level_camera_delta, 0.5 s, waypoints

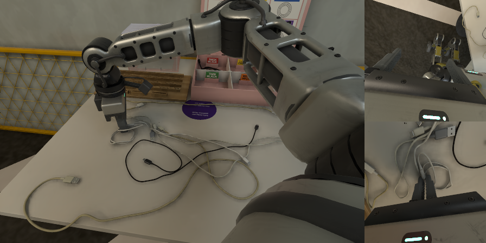R -171 352 368, 0 100 0, 24 0 -97, 6. L -377 -47 -146, 0 100 0, 77 0 64, 110. Base. Head -40 42. Camera 365, 0 67 74, 100 0 0

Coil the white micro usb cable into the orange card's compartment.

R556333501500500524496 L500500500 B500500500
